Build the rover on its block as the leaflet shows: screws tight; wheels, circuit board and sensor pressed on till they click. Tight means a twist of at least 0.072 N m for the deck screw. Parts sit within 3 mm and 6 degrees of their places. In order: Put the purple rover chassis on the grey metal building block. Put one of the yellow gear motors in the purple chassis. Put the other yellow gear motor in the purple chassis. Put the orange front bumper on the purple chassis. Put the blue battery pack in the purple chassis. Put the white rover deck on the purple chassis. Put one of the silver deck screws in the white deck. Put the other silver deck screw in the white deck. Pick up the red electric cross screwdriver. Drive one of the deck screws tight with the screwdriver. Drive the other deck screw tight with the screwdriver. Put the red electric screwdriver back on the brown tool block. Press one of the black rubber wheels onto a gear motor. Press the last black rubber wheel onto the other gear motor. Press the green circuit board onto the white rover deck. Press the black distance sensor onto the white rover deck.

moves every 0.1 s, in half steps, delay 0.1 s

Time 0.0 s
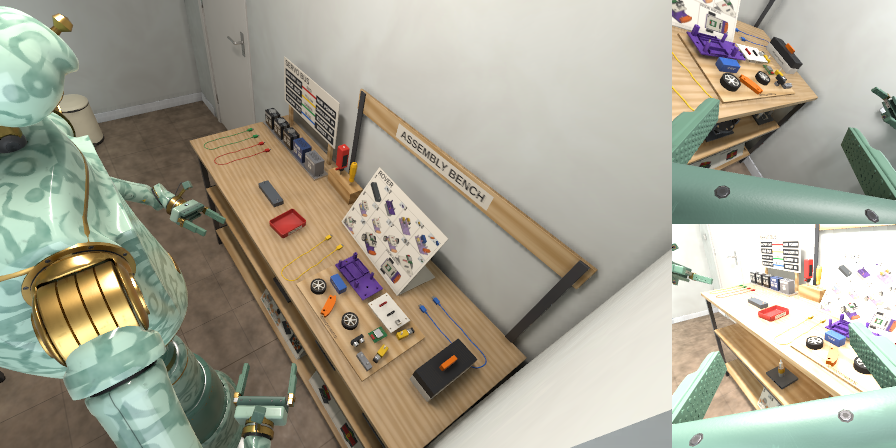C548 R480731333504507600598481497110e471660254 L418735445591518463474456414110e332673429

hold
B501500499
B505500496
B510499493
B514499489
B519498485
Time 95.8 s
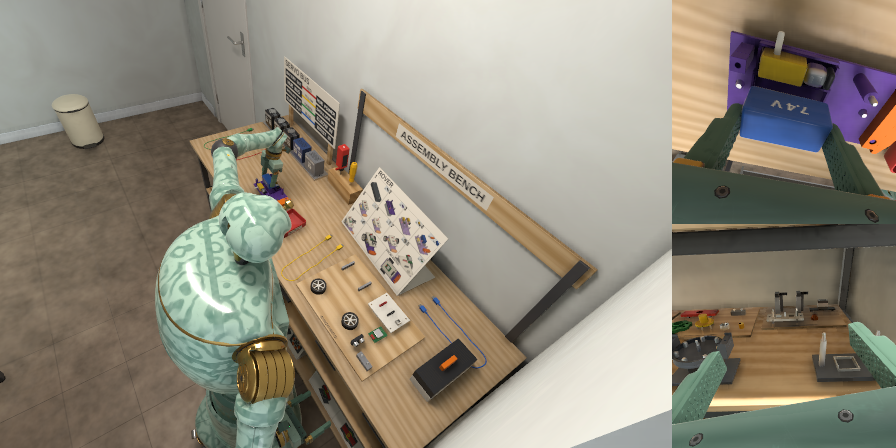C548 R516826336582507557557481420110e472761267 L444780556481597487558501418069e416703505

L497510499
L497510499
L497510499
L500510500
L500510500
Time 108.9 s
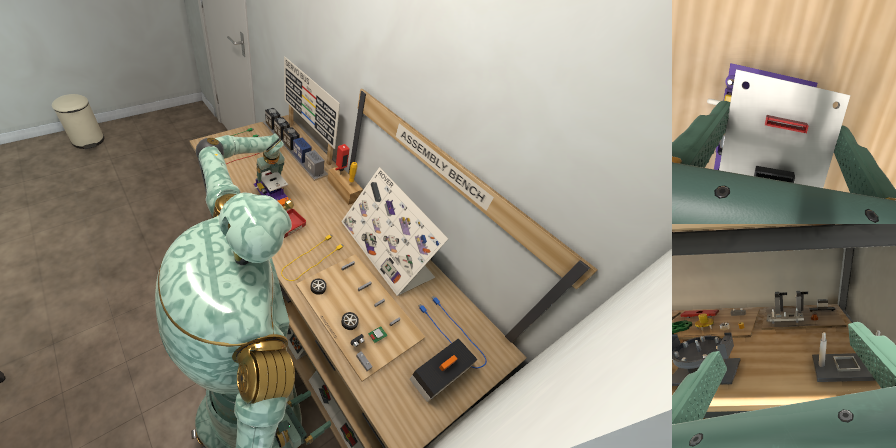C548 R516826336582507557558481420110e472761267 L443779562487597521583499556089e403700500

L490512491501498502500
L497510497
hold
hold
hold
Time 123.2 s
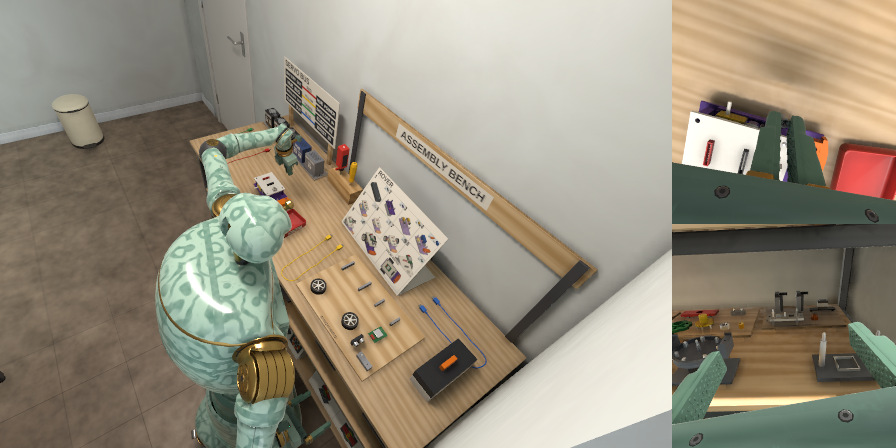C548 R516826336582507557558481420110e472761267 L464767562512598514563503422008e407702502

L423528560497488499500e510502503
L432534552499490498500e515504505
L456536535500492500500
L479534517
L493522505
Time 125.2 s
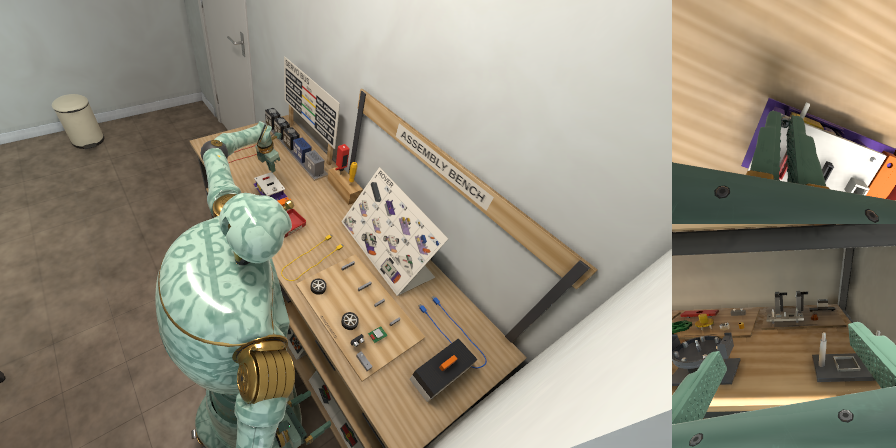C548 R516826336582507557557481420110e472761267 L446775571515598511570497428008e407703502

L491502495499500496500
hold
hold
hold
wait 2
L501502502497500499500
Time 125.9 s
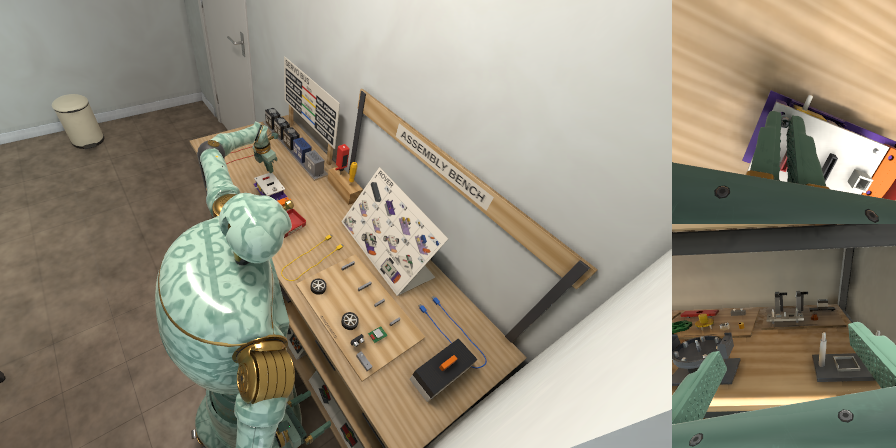C548 R516826336582507557557481420110e472761267 L445776570516598510570496429008e406703501

L501506502497502499500
L501510502
L500510500
L499510498
L499510498
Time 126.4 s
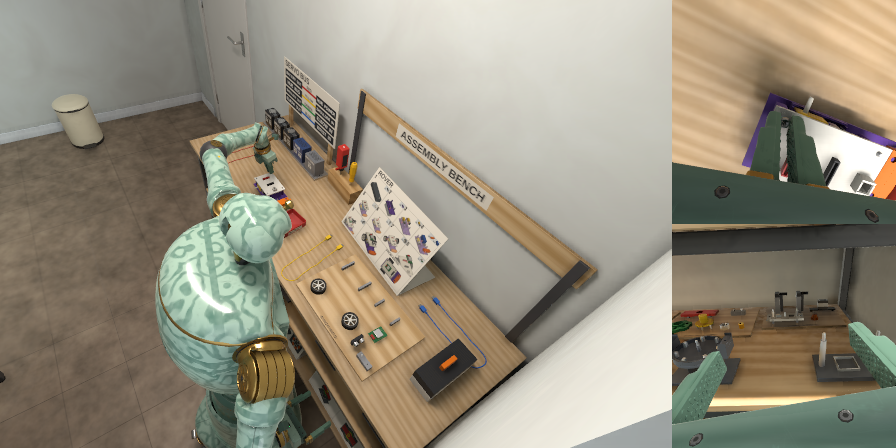C548 R516826336582507557557481420110e472761267 L445778571517598509569494428008e408703502

L500510500
L500510500
hold
L500498500
hold
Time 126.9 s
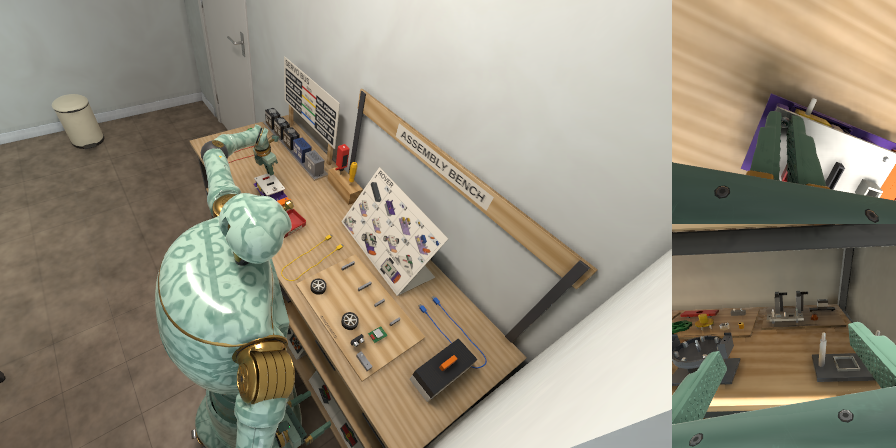C548 R516827336582507557557481420110e472761267 L445780571517598509569495428008e408703502

hold
hold
hold
L500500500
L500500500500500500511
hold
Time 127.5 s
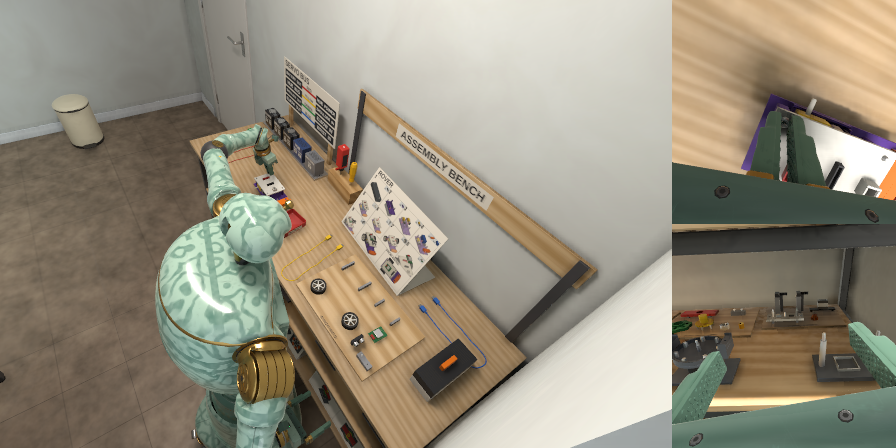C548 R516826336582507557557481420110e472761267 L445780571517598509569494428016e408703502

hold
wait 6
L498500501
hold
hold
L500482500
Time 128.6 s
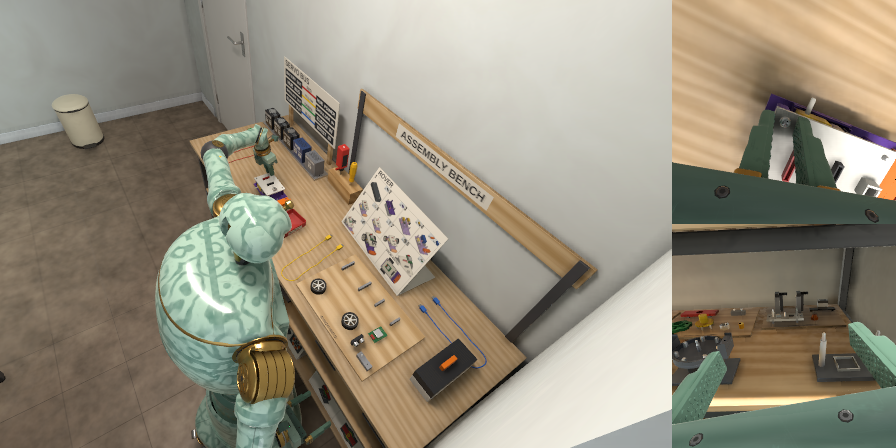C548 R516826336582507557557481420110e472761267 L445780571517598509569494428019e408703502

L503462501
L513442495500506500500
L526432485503512501500
L552446462504516505500
L572468442507520506500
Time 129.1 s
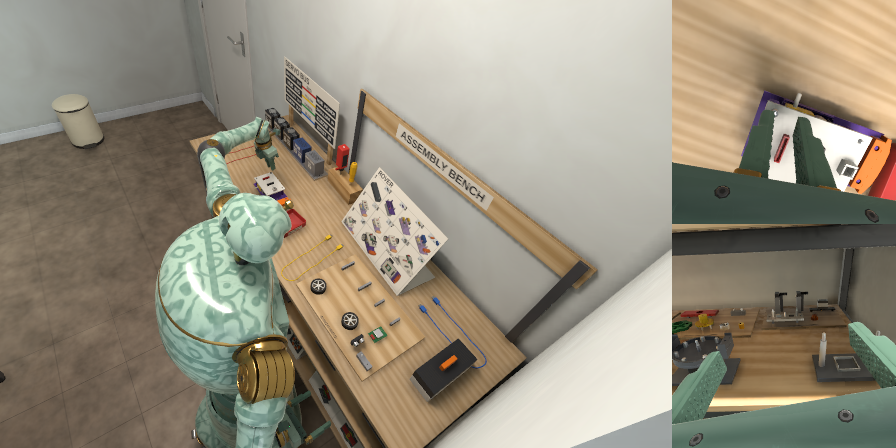C548 R516826336582507557557481420110e472761267 L449767569517598509565496424019e404701501

L580482430509522505500
L578484426509522505500e490504495
L574486421508522503500
L574488419508522503500
L568490415508522503500
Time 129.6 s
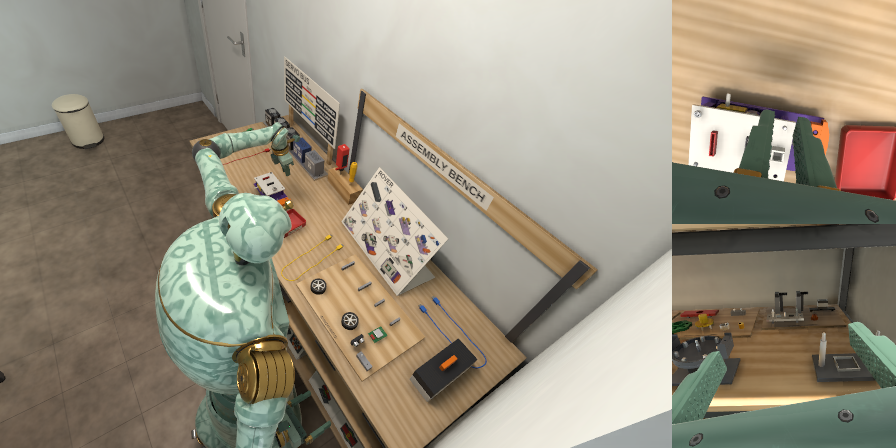C548 R516826336582507557557481420110e472761267 L469762550514598515549506413019e402701500

L566492412508522503500
L564492410507520502500
L561494409505522502500
L558496408505522502500
L558498406504522500500
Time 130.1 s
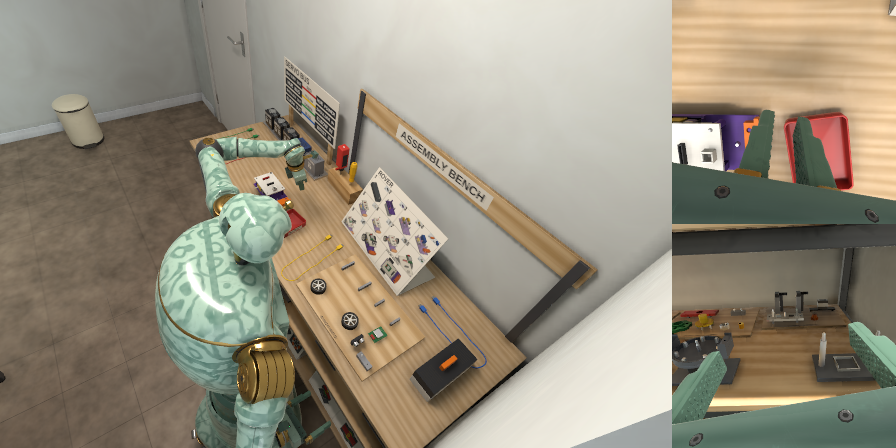C548 R516826336582507557557481420110e472761267 L486760526515597519530514406019e407700502

L555498405504522499500
L553498404504522499500
L552498402502524499500
L551500400502524499500
L551500400499524498500
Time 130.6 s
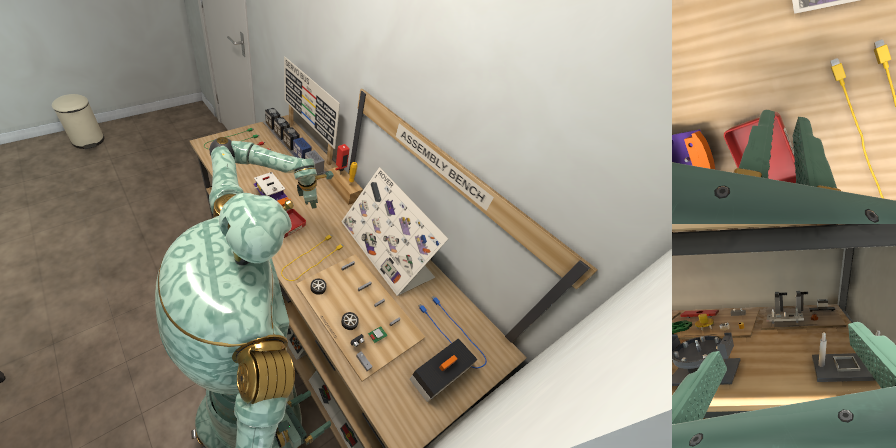C548 R516826336582507557557481420110e472761267 L500760500520596519510517402019e420702506

L549500401499522498500e574508514
L549500401497522499500e584502510
L551498400497524499500
L550500399496524500500
L550500399495524498500
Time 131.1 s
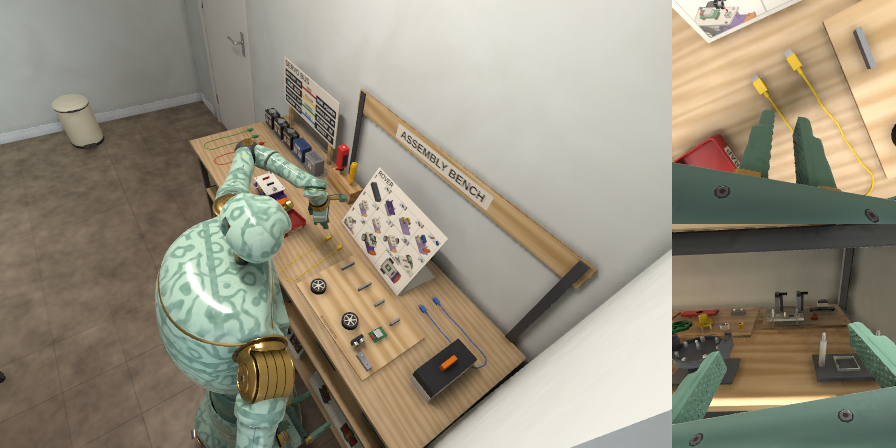C548 R516826336582507557557481420110e472761267 L513760473525596514490517402019e444704508

L548500399493524498500
L548500399494524500500
L548500399494524500500
L548500397494524500500
L546500398494524502500
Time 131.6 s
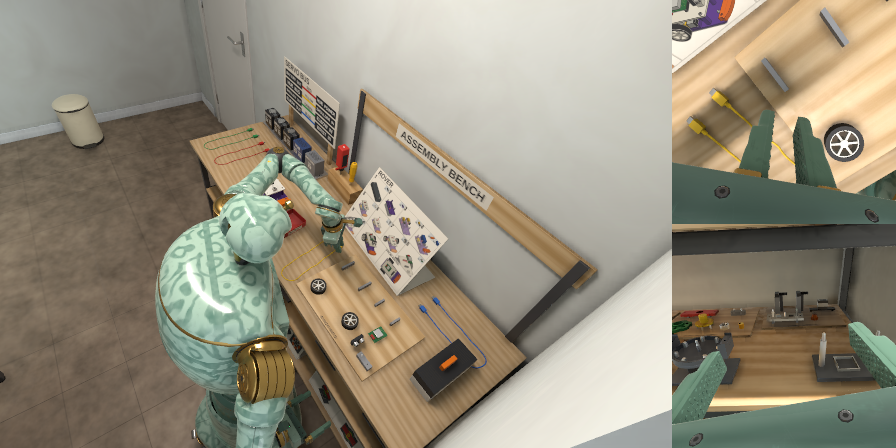C548 R516826336582507557557481420110e472761267 L526760446526596504468512406019e471707501

L546500398495524504500
L543502397495524504500
L541504396494524502500
L539506397495524504500
L536506395495524504500
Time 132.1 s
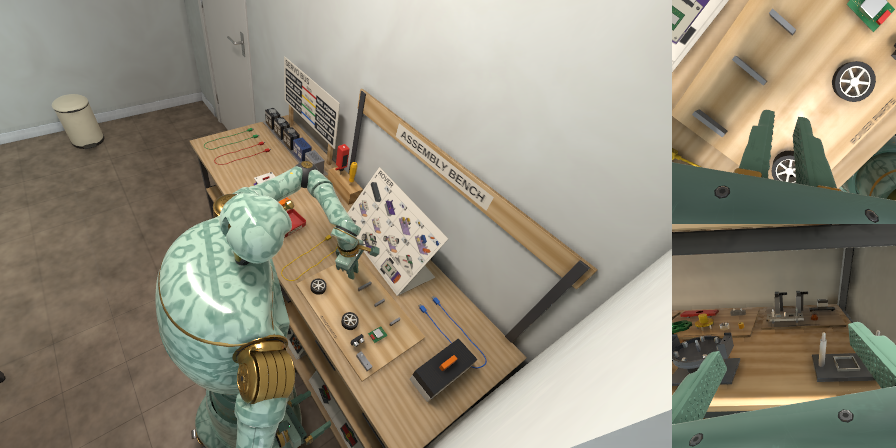C548 R516826336582507557557481420110e472761267 L538761419522597495448507415019e494709484

L532508395497524503500
L527512395497524503500
L521516395498524505500
L514520393498524505500
L506524395499524503500
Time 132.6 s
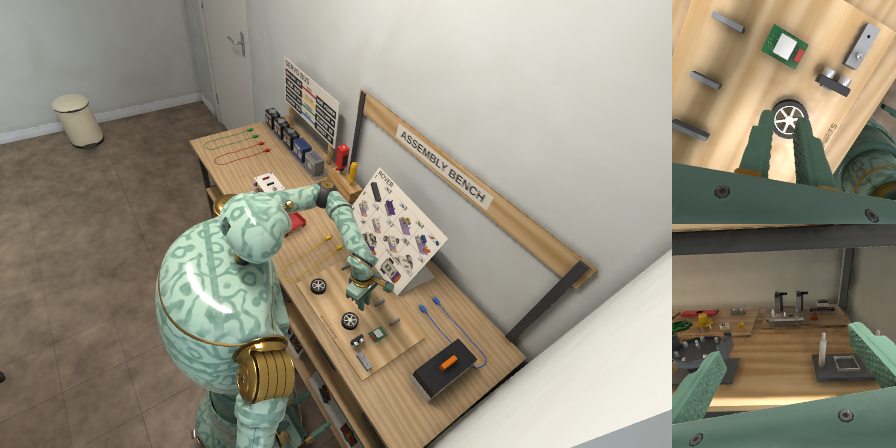C548 R516826336582507557557481420110e472761267 L545764390515598489430503428019e510711461

L500530397498524501500
L497544411498522501500
L496554431498518501500
L500550461499512498500
L501540487499506498500
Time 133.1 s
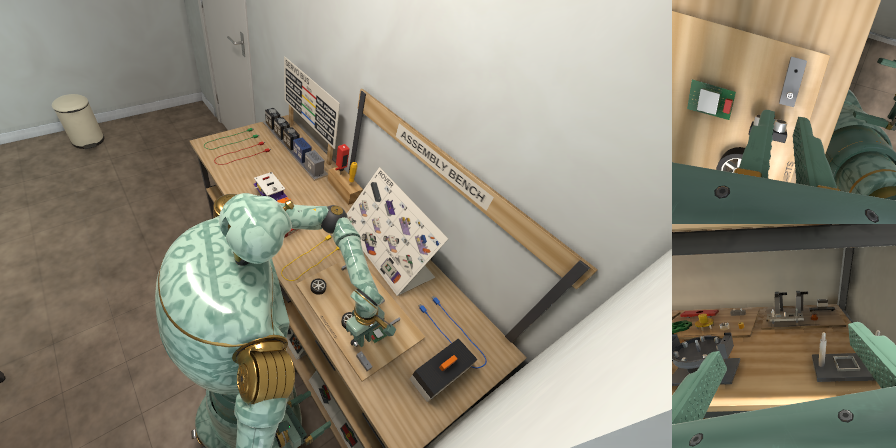C548 R516827336582507557557481420110e472761267 L544775367511598486418501443019e514717443

L500524500
hold
hold
L500500500
L500504500
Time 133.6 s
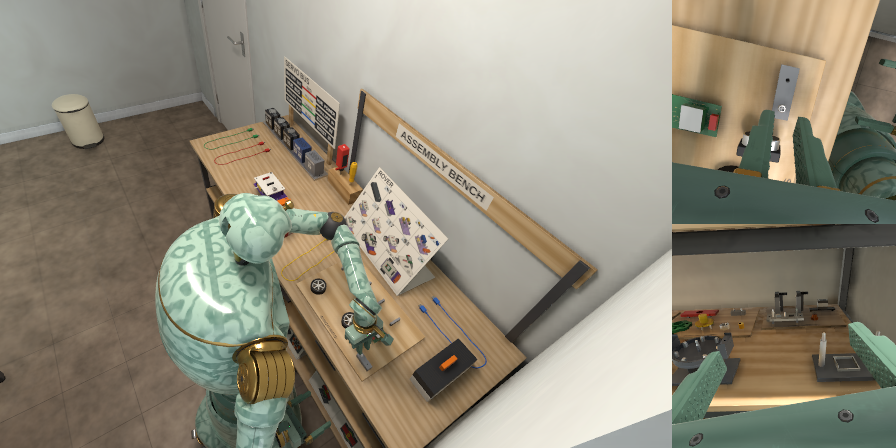C548 R516826336582507557557481420110e472761267 L544779366511598486417501444019e514719443

L502518499501502502500
L503534497502502506500
L502536495
L501528497
L501524497
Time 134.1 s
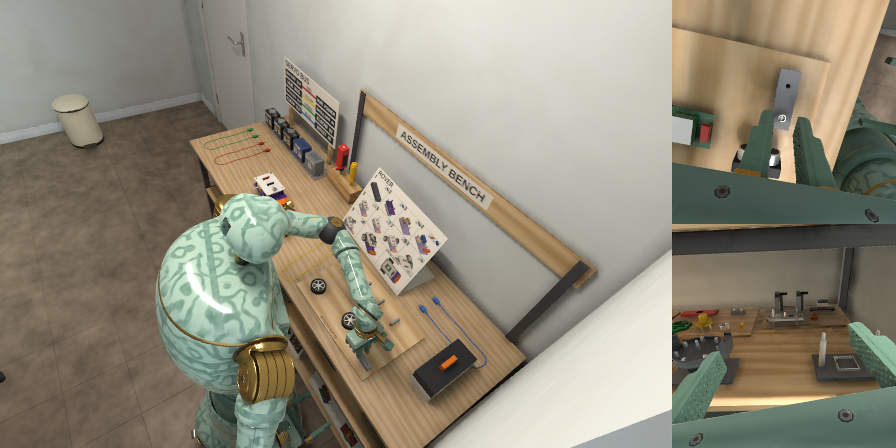C548 R516827336582507557557481420110e472761267 L545786365508599487416500445019e513722440

L501520497
L501512497
hold
hold
hold
hold
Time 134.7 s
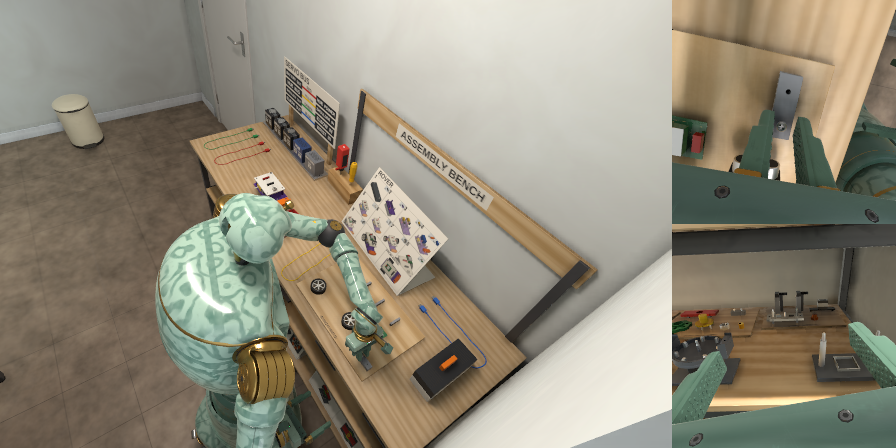C548 R516826336582507557557481420110e472761267 L545789365509599486416500445019e513724439

L500504500502498499500
L498506501
L498506501
L501506502
L500508500
L500500500
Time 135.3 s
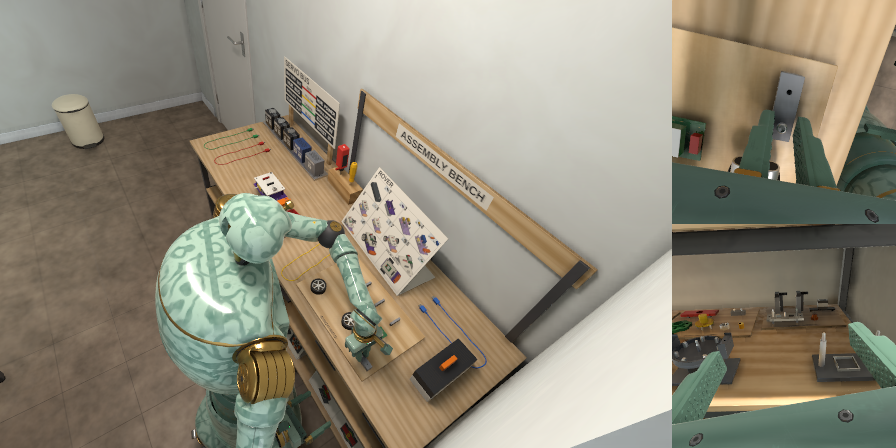C548 R516826336582507557557481420110e472761267 L545790365509599487417500444019e513725438

hold
hold
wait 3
L498496501
L498496501498502501481
L500496500
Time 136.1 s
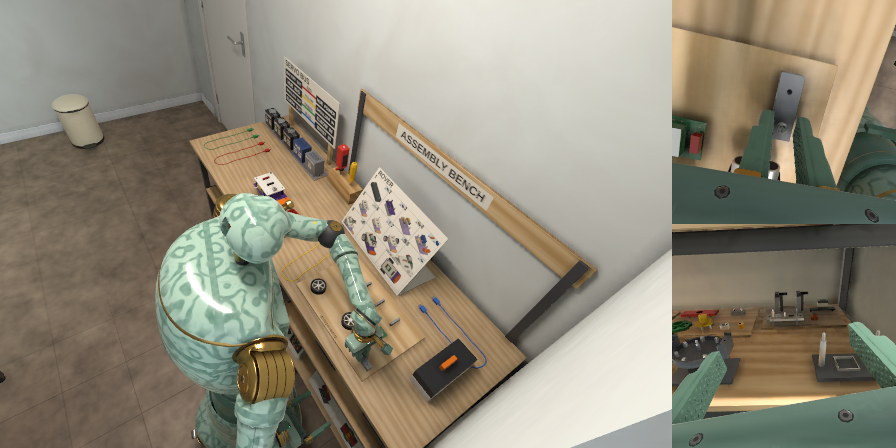C548 R516826336582507557557481420110e472761267 L545790365509599487417500445014e513724439

hold
L499498498
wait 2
L499478498
L496456501
L486440508
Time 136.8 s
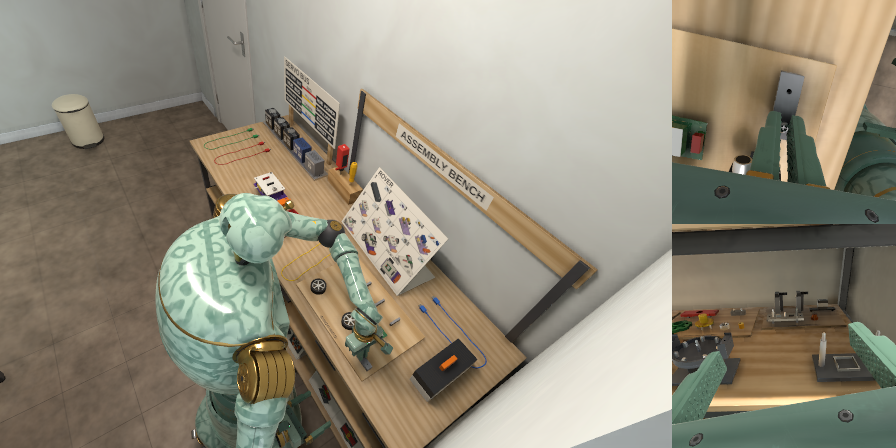C548 R516826336582507557557481420110e472761267 L545787365509599486416500445008e513722440

L471440518
L448460531
L432486540
L434500539
L446502532
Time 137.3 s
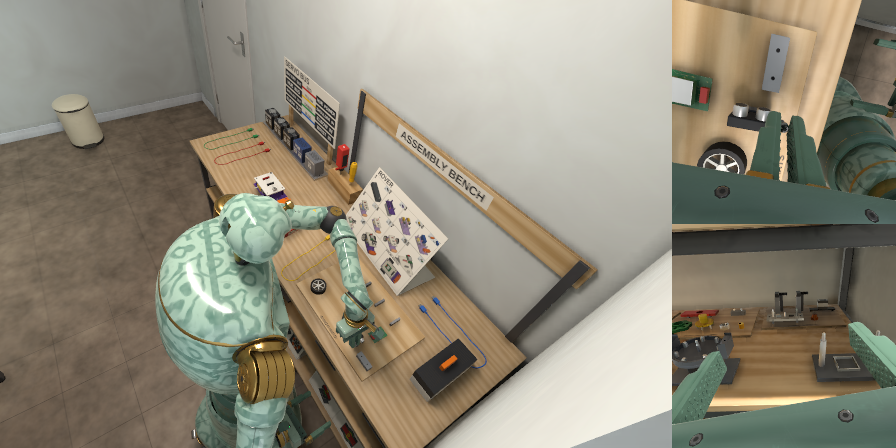C548 R516826336582507557558481420110e472761267 L533777372509599486416500445008e512717452

L469502519
hold
L498500501
hold
hold
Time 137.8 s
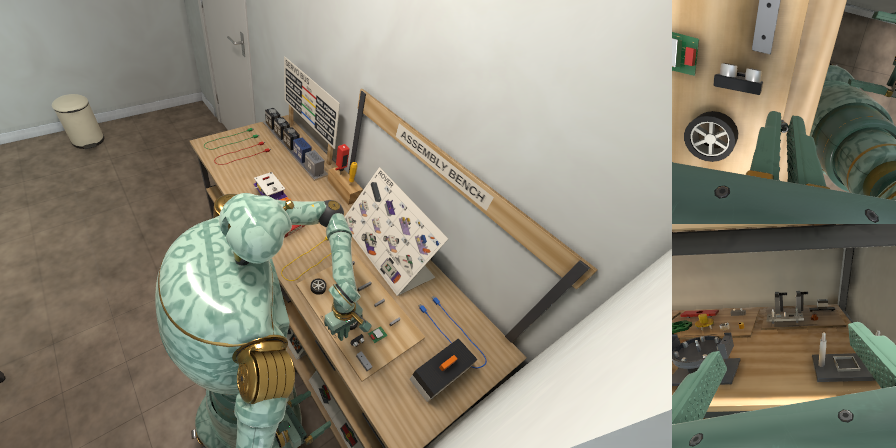C548 R516826336582507557557481420110e472761267 L528777375508599486416500445008e511717454

B499502499
B497505497
B495509495
B492513492
B490517490
B488521488
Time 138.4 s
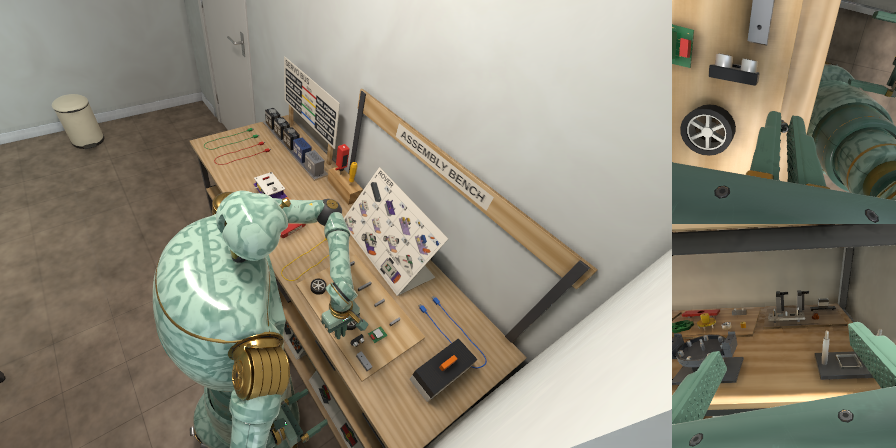C548 R511827338583507556556481419110e465761270 L524777377508599486415500447008e508717457

B486524486
B484528484
B483531482
B481534481
B479537479
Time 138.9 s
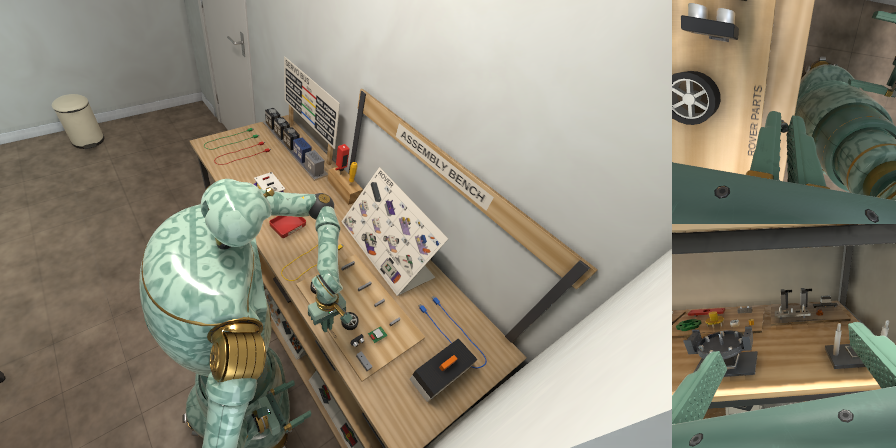C548 R497826345586507551551481416110e445761281 L512777383507599486412500452008e500717465

B478539477
B476542476
B475544475
B475546474
B474547473
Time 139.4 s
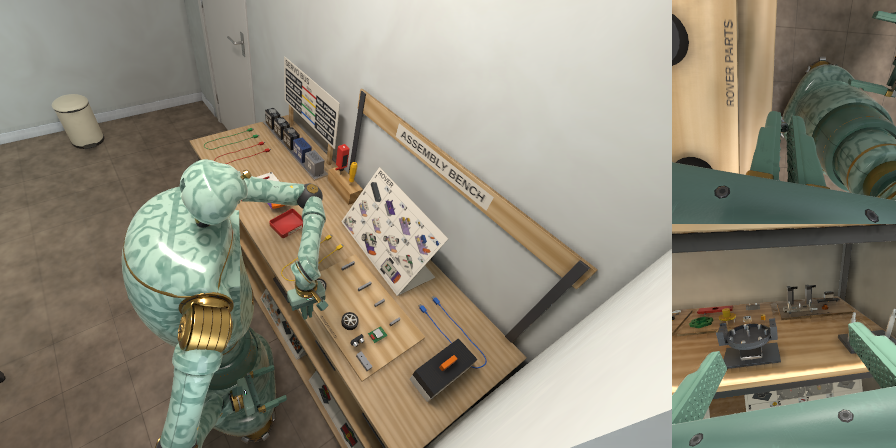C548 R476826357590507543544481412110e418761299 L494777394506599485409500460008e490717477

B473548472
B472549472
B472550471
B472550471
B472550471
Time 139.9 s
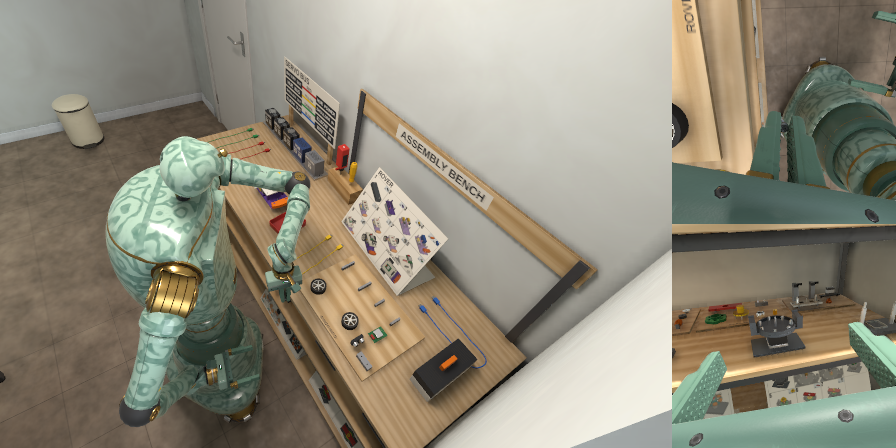C548 R452826375594507533534481408110e389761322 L474777409505599485405500469008e478717492

B472550472
B473549472
B473548472
B474547473
B475545475
